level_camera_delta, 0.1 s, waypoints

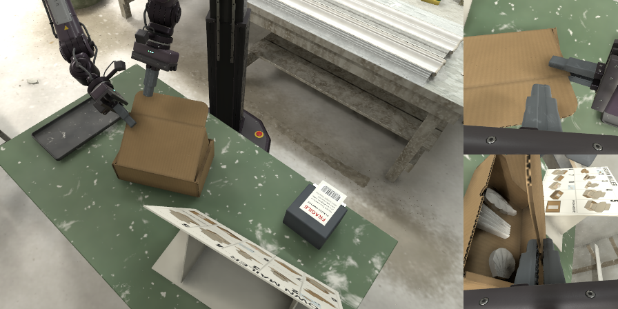R -259 732 645, 69 31 -65, -11 -85 -52, 5. L -207 652 688, -25 82 -51, -90 0 44, 0. Base. Camera 1690, 2 80 59, 100 -3 0

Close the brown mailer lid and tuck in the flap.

R500501500501500499495 L480539527502498503500 B500500500
